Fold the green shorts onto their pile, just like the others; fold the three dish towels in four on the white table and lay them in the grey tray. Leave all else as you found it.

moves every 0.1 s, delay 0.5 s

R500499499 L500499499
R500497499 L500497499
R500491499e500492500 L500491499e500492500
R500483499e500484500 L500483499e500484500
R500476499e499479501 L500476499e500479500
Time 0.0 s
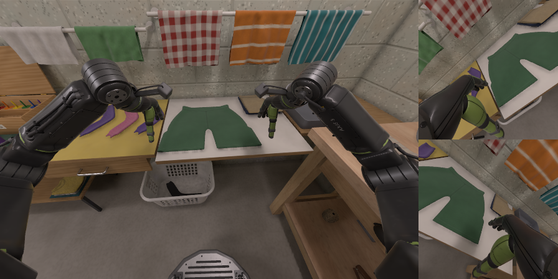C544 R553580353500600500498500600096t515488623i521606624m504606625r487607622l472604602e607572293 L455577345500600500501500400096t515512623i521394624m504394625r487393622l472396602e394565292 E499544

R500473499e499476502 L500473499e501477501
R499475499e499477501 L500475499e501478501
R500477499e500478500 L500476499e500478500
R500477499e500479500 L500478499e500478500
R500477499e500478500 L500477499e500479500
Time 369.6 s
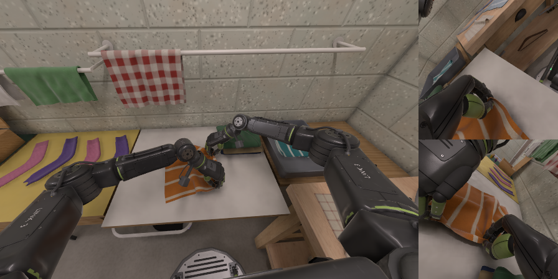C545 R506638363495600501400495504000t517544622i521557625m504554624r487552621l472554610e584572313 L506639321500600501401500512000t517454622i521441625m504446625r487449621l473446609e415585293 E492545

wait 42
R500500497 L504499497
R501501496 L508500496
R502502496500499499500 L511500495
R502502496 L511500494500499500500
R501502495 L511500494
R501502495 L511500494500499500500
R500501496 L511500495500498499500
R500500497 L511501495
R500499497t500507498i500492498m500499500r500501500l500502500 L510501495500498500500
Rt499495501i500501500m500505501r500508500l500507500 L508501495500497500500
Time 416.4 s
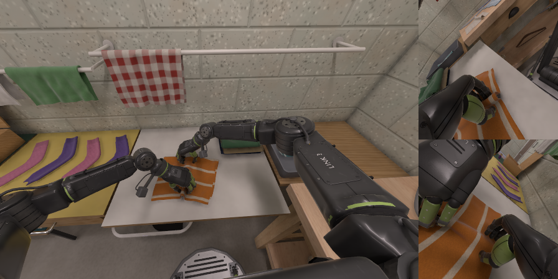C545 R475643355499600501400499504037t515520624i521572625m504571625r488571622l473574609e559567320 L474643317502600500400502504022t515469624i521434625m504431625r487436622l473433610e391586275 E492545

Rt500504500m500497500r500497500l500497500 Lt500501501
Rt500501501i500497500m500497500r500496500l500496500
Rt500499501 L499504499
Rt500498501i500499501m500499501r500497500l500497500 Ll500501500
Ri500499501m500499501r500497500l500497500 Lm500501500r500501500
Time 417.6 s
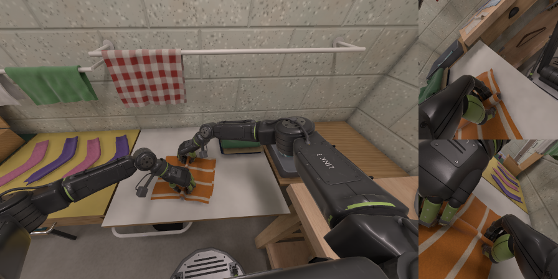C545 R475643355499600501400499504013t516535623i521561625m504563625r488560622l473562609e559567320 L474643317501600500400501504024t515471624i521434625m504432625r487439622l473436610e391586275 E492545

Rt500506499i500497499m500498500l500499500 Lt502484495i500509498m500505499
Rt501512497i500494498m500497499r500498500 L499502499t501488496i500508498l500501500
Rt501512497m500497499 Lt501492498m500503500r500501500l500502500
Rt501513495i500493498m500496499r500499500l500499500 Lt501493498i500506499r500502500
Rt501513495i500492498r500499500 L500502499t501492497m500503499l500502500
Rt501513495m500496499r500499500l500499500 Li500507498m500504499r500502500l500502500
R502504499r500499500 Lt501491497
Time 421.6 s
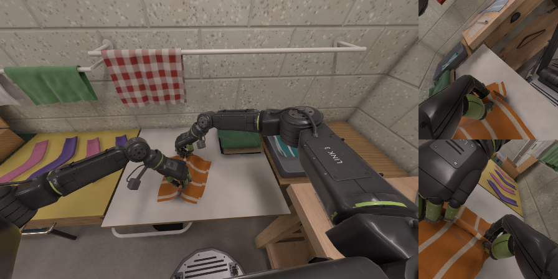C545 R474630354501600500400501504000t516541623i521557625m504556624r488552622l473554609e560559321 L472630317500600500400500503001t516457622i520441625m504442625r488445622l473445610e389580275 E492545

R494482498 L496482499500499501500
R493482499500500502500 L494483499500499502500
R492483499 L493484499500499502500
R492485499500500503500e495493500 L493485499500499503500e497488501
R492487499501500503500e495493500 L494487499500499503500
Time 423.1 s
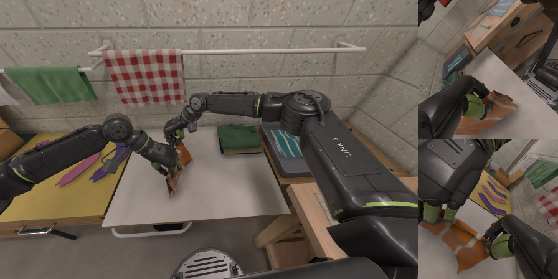C545 R466610354495600500400495503000t517541623i521557625m504556624r488552622l473554609e557549321 L465610317494600501400494502001t516457622i520441625m504442625r488446622l473445610e385569275 E492545

hold
hold
hold
hold
hold
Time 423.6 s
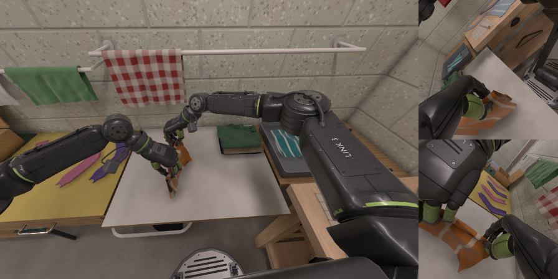C545 R465610354495600500400495503000t517541623i521557625m504556624r488552622l473554609e557549321 L465610317494600501400494502001t516457622i520441625m504442625r488446622l473445610e385569275 E492545

hold
hold
hold
hold
hold
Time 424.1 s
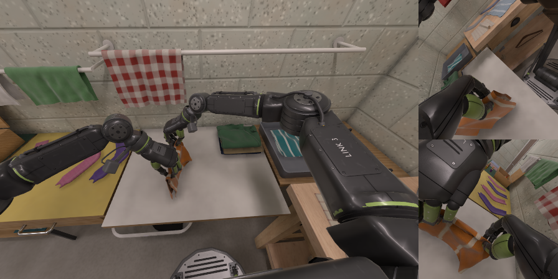C545 R465610354495600500400495503000t517541623i521557625m504556624r488552622l473554609e557549321 L465610317494600501400494502001t516457622i520441625m504442625r488446622l473445610e385569275 E492545

hold
hold
hold
hold
hold
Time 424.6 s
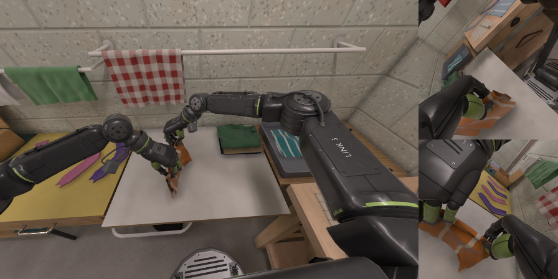C545 R465610354495600500400495503000t517541623i521557625m504556624r488552622l473554609e557549321 L465610317494600501400494502001t516457622i520441625m504442625r488446622l473445610e385569275 E492545

R501498499500500504500 L500498499500500502500
R501497499500500509500 L500496499500500505500
R501497499500500512500 L500495499500500507500
R500496499500499514500 L500495499500499507500
R499496498501499516500 L499496499500499508500
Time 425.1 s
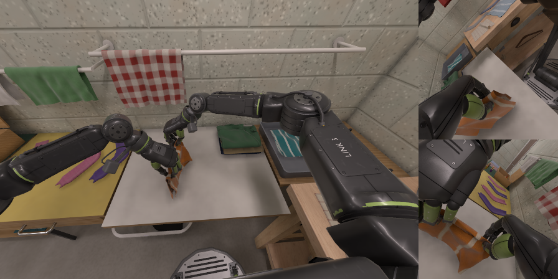C545 R465610354495600500400495503000t517541623i521557625m504556624r488552622l473554609e557549321 L465610317494600501400494502001t516457622i520441625m504442625r488446622l473445610e385569275 E492545

R499496498501500516500 L498496499500500508500
R499496498500500516500 L498495499500500508500
R499496499500500516500 L498495499500500509500
R499497499500500515500 L498495499500500509500
R500497498500500515500e507529492 L498495499500500508500
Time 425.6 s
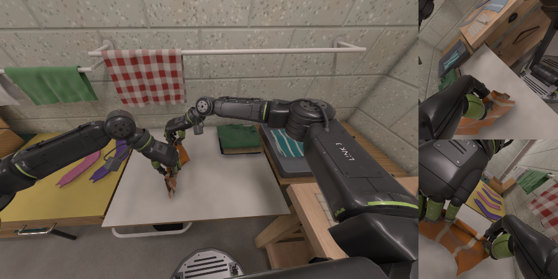C545 R464609354479598500402479503000t517542623i521557625m504556624r488552622l473554609e563556321 L464609317486599501401486501001t516457622i520441625m504442625r488446622l473445610e386567277 E492545

R499497498500500513500 L498496499500500507500
R499497499500500511500 L499497499500500506500
R499498499500500507500
L500498499
hold
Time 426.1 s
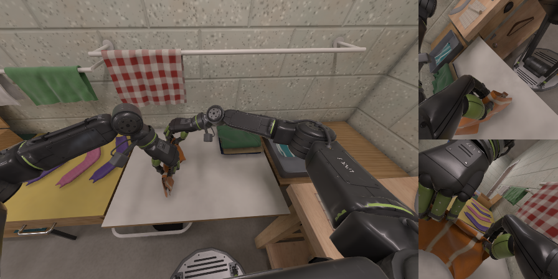C545 R462607354452588501412452502000t517542623i521558625m504557624r488552622l473554609e571571317 L462607316470596500404470501001t516457622i520441625m504442625r488446622l473445610e390563282 E492545

hold
hold
hold
hold
hold
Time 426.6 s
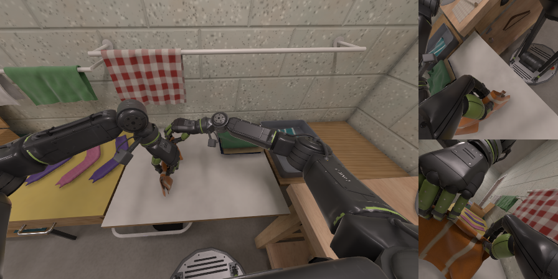C545 R461606354438579501421438502000t517542623i521558626m504557624r488552622l473554609e572581314 L461606317463593500407463501001t516457622i520441625m504442625r488446622l473445610e391561284 E492545

hold
hold
hold
R487501499501501500500 L487502498
R481506498 L481507498
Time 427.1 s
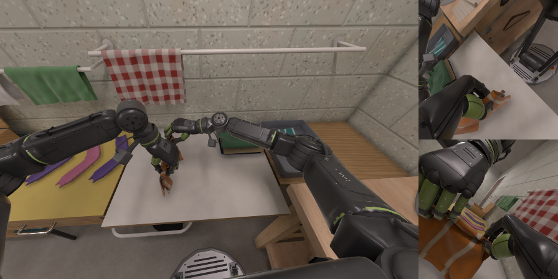C545 R461606354438579501421438502000t517542623i521558626m504557624r488552622l473554609e572581314 L461606317463593500407463501001t516457622i520441625m504442625r488446622l473445610e391561284 E492545

R513517498 L513518499
R556528500e540518481 L555528500e538513532
R572530501500501500500 L571530500500500501500
R563527500500500499500 L564527500
R548527498499500496500 L550528498
R537527499499500493500 L539528498
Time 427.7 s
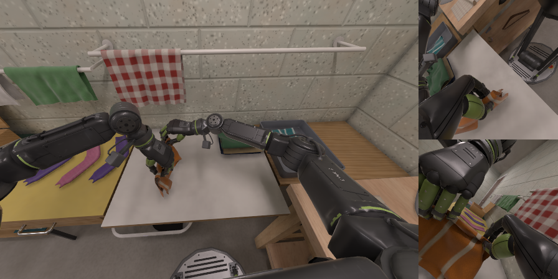C545 R457608353438579502421438502000t517542623i521558626m504557624r488552622l473554609e569581315 L457608316463593500407463501001t516457622i520441625m504442625r488446622l473445610e389562281 E492545

R530527499500500491500e513497495 L531528498
R526526499500500491500 L527527499
R521522500500500491500 L522523499
R515517499500500492500 L516518499
R507509499 L508510499
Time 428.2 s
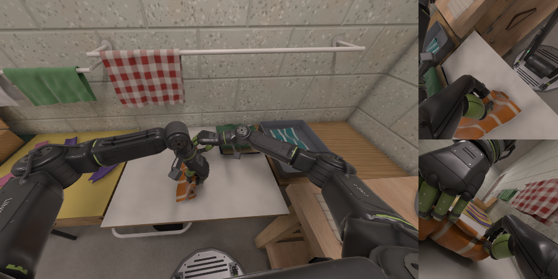C545 R487624354442581502419441503000t517542623i521558626m504557624r488552622l473554609e586589304 L486624316462592500408462502001t516457622i520441625m504442625r488446622l473445610e409570295 E492545

hold
hold
hold
hold
hold
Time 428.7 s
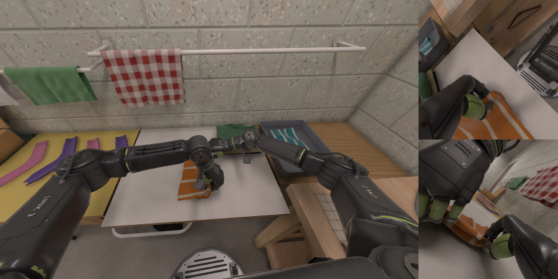C545 R500637354454589502411454503000t517542623i521558626m504557624r488552622l473554609e592588302 L499637316462593500407462501001t516457622i520441625m504442625r488446622l473445610e422578299 E492545

R499499499 L499499499
R498499499 L498499499
hold
L498498499
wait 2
R500499499500499499500 L500500499
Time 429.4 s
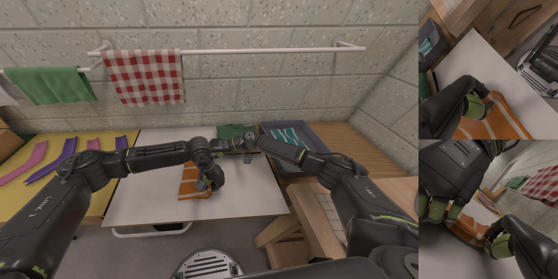C545 R500637354454589502411454503000t517542623i521558626m504557624r488552622l473554609e592588302 L499637316463593500407463501001t516457622i520441625m504442625r488446622l473445610e423579299 E492545

R501501499499499498500 L501502499501500499500
R502502499499500497500 L503503499501500498500
R503502499500500496500 L504503499500500498500
R504502499500500496500t500513495i499490496m500496499 L505502499500501497500
R505501499500499496500t500510496i499492497m500497499 L506501499t501489496
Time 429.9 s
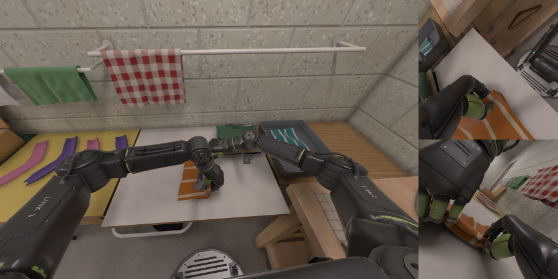C545 R499637354454589502411454503000t517542623i521558626m504557624r488552622l473554609e592588302 L499637316463593500407463501001t516457622i520441625m504442625r488446622l473445610e422578298 E492545

R506499499500500496500t500509497 L506500499500500498500i500510497
R507499499500500497500t499505498i500495498m500499499r500502500l500502500 L507499499500500497500t501494498i500507498m500502499r500499500l499498500
R507499498500500497500t499496500i500501499m500503500r500507500l500506500 L507499499500500497500t500505500i501500499m500497500r500493500l499492500
R507499499500500496500t499488501i500508500m500508500r500510500l500513500 L507499499500500498500t499513502i501494500m500493501r500493499l499489500
R506498499500500496500t499489502i500507501m500506501l501507500 L506499499500500498500i500495500m500495501r500492499l501493500
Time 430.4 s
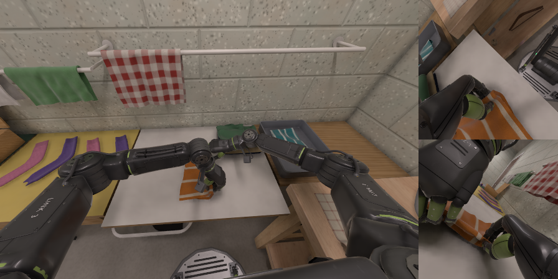C545 R501639354459591501409459503000t517542623i521557625m504557625r488552622l473554609e592586303 L501639317466594501406466502001t516457622i520441625m504442625r488446622l473445610e423580298 E492545

R504499499500500496500t499487502i500510501m500508501r500508500l500508500 L504499499500500497500t499513501i500491500m500493500r500491500l501492500
R502498499500500497500t500493500i500505500r500507500l500506500 L502499499500500497500t500507500i500495500m500496500
R500495499500500497500t500495500i500504500m500505500r500507500l499507500 L500497499500499497500t500505500i500495500m500495500r500494500l500494500
R499492498500500496500t500497500i500503500m500503500e500489505 L499493498500499497500t500503500l500496500e495496500
R499488498500501496500t500498500i500502500e501486505 L499487498501498497500r500498500
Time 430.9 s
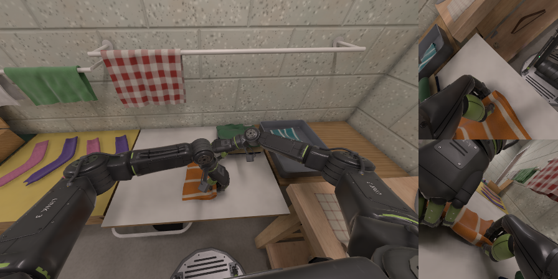C545 R506639354466594501406466503012t516534623i521562625m504562625r488560622l473563609e594584303 L505639317470595501405470502013t515465624i521438625m504437625r488440621l472436610e425581298 E492545

R499483498500502497500r500501500l500501500e502484505 L499483499501498497500i500499500m500499500r500499500
R499479498500502497500l500501500e503486503 L499480500500497497500r500499500
R499479498500502497500e503486503 L499479499500497497500
R499486498 L499486499500498498500
hold
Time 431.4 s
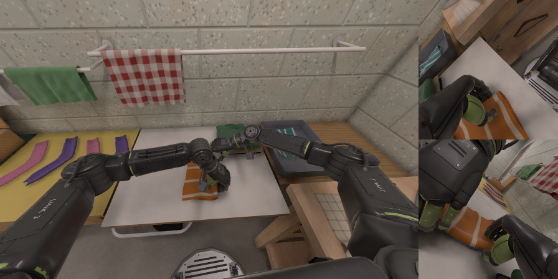C545 R507637354472596501404472503030t515524625i521570626m504569626r488570622l472572609e595580304 L507637316475597500403475501030t515476624i521431625m504431625r488430621l473428610e424582298 E492545

R499498499
L499499499
R499498499500501500500t500499500i500501500m500501500r500501500l500501500 L498498499500499500500t500501500m500499500l500499500
R498494497500504499500 L490493498500496498500
R497490496500508498500t500498500i500502500m500502500r500502500l500502500 L481488498500493497500i500499500r500499500
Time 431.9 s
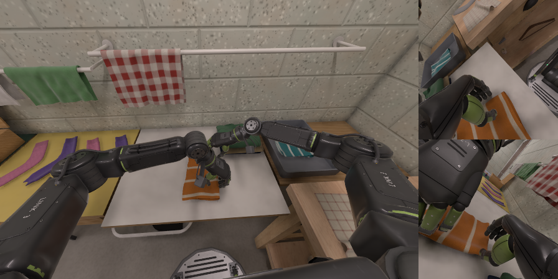C545 R507629353476597501403476506031t515524624i521570625m504570626r488570622l472573609e597572306 L507629317479598500402479497032t515476624i521430625m504430625r488429621l473428610e421578298 E492545

R496488496500511498500 L474485497501492496500
R496487497500513498500t500498500i500502500m500502500r500502500l500502500 L472484497501490496500t501501500i500499500m500499500r500499500l500499500
R496487497500514497500i500501500l500501500 L470484498501489496500i500499500
R496489497499514497500t500498500i500501500m500502500l500501500 L468483498500489496500t500502500i500499500r500499500l500499500
R494492497499515497500i500501500r500501500l500501500 L465484498500488496500i500499500
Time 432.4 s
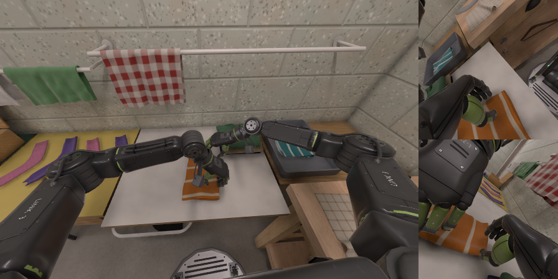C545 R507628353477597502403477510033t515523624i521571625m504571626r488571622l472573609e597571306 L504627316481598499402481493033t514477624i521430625m504429625r488429621l473427610e418578297 E492545

R493495498499516497500t500498500i500502500r500502500l500502500e493482506 L464485498501487495500i500499500m500499500r500499500l500499500
R491497499498516497500i500501500e491488507 L462486499502487495500t500501500i500499500r500499500
R490498500498517497500t500498500i500501500m500501500 L460487499502487496500t500501500i500499500m500498500r500499500l500498500
R489500500498518497500 L459490499501486496500i500499500r500499500e467491464
R488498502498518497500i500501500m500502500r500501500l500501500 L458489501502485495500t500502500i500498500r500498500
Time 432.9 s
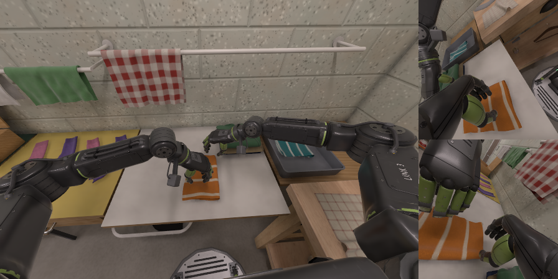C545 R505622352483598506408482534038t515521624i521573625m504573626r487574622l473576609e600561306 L489619316489599497404488474035t515478624i521428625m504428625r488428622l473426610e402576289 E492545

R487499502497518497500i500501500 L457490501503485496500i500499500
R487499503497519497500t500499500i500501500l500501500 L457491501503486496500i500499500m500499500l500499500
R488498503498519498500i500501500l500501500 L458490501503486496500
R489499503498518498500i500501500r500501500l500501500 L459489502504486497500t500501500i500499500m500498500r500499500l500498500
R491500502498517498500 L461488502503486497500i500499500
